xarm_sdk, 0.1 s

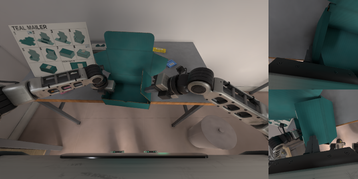R 357 -63 145, 33 61 -72, -10 -74 -67, 0. L 428 151 20, 21 -4 -98, -13 -99 1, 9. Base. Head 0 56. Camera 111 0 516, 56 0 -83, 0 -100 0
right.set_servo_cartesian([357.5, -63.1, 145.1, -137.2, -10.8, -17.2])
right.set_gripper_position(0)
left.set_servo_cartesian([428.0, 151.3, 20.1, 179.4, -12.6, -7.5])
left.set_gripper_position(70)
base.move(0.0, 0.0, 0.0)
head.move(-0.1, 56.1)

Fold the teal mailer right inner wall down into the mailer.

right.set_servo_cartesian([365.7, -45.2, 132.8, -142.9, -11.4, -16.1])
right.set_gripper_position(38)
left.set_servo_cartesian([427.2, 150.9, 17.3, 179.6, -13.2, -7.9])
left.set_gripper_position(53)
